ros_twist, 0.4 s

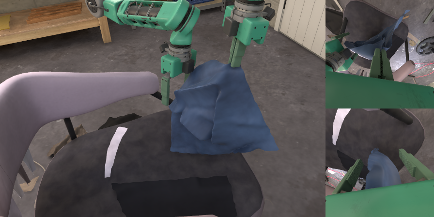R 369 38 626, 10 -11 -99, -70 69 -15, 100. L 469 178 775, 4 -13 -99, 97 26 0, 2. Base. Camera 1064 -16 1171, -76 1 -65, 6 100 -7

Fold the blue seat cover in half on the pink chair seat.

right_twist: {linear: {x: 0.000, y: 0.000, z: 0.000}, angular: {x: 0.00, y: 0.00, z: -0.01}}
right_gripper: {position: 0.100}
left_twist: {linear: {x: 0.000, y: 0.000, z: 0.000}, angular: {x: 0.00, y: 0.00, z: 0.00}}
left_gripper: {position: 0.000}
cmd_vel: {linear: {x: 0.000, y: 0.000}, angular: {z: 0.000}}
